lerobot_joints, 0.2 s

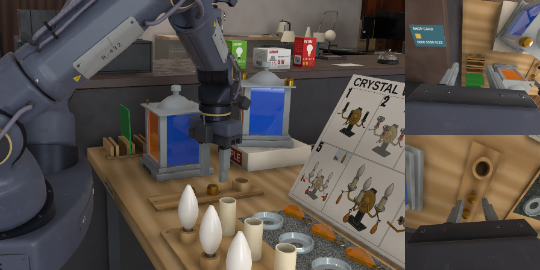R joints -19 55 24 91 -44 59 26, 433 63 55, 0 0 -100, 65 -76 0, 42. L joints 50 30 48 55 -42 98 1, 469 507 282, 0 0 -100, 28 -96 0, 60. Torso joints 479. Base. Camera 289 -838 382, 13 96 -26, 99 -12 2
{"right_j1.pos": -19.1, "right_j2.pos": 55.3, "right_j3.pos": 24.3, "right_j4.pos": 90.7, "right_j5.pos": -43.7, "right_j6.pos": 58.5, "right_j7.pos": 25.6, "right_grip.pos": 38, "left_j1.pos": 50.0, "left_j2.pos": 30.1, "left_j3.pos": 48.1, "left_j4.pos": 54.6, "left_j5.pos": -42.5, "left_j6.pos": 98.4, "left_j7.pos": 1.3, "left_grip.pos": 55, "t1.pos": 478.9, "forward.pos": 0.0, "left.pos": 0.0, "turn_left.pos": 0.0}

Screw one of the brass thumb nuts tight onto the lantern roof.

{"right_j1.pos": -18.2, "right_j2.pos": 57.8, "right_j3.pos": 24.3, "right_j4.pos": 91.4, "right_j5.pos": -46.4, "right_j6.pos": 56.3, "right_j7.pos": 27.4, "right_grip.pos": 38, "left_j1.pos": 50.0, "left_j2.pos": 30.1, "left_j3.pos": 48.1, "left_j4.pos": 54.6, "left_j5.pos": -42.5, "left_j6.pos": 98.4, "left_j7.pos": 1.3, "left_grip.pos": 55, "t1.pos": 479.0, "forward.pos": 0.1, "left.pos": 0.1, "turn_left.pos": 0.0}
